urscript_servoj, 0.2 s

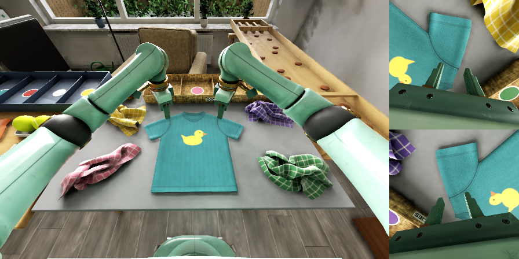R joints 88 19 -63 77 117 -133 38, 610 -117 827, 0 -1 -100, -88 47 0, 46. L joints 83 17 -55 78 116 -142 42, 610 122 825, 0 0 -100, 88 47 0, 46. Torso joints 180. Base. Head 0 52. Camera 217 0 1205, 62 0 -78, 0 -100 0
servoj([1.5306, 0.3303, -1.1047, 1.3505, 2.0343, -2.3256, 0.6711]) # right
rq_move(148) # right
servoj([1.4457, 0.2987, -0.9615, 1.3553, 2.0183, -2.4759, 0.7295]) # left
rq_move(148) # left
set_torso([0.180])
set_base([0.000, 0.000, 0.0000])
set_head([-0.0017, 0.9007])

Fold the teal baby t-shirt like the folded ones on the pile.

servoj([1.5178, 0.3267, -1.1006, 1.3435, 2.0136, -2.3151, 0.6565]) # right
servoj([1.4317, 0.2938, -0.9543, 1.3484, 1.9935, -2.4658, 0.7123]) # left
set_base([0.000, 0.000, 0.0001])
set_head([-0.0034, 0.9005])
